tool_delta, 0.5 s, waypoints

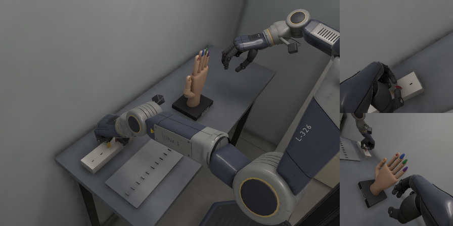R 262 482 752, -28 96 3, -96 -28 1, 30, tips 15 24 124, 24 69 125, 6 69 125, -10 40 66, -21 39 59. L -117 616 503, -4 99 10, 84 8 -53, 5, tips 18 -32 106, 18 -62 108, 6 -44 74, -10 -40 66, -22 -39 59. Base. Camera 650, 6 69 72, 100 -9 0

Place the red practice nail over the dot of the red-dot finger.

R500500500500500500501t500500500i500500500m500500500r500500500l501500500 L501500499500500500495t499495500i501510500m500500500l500500500 B500500500
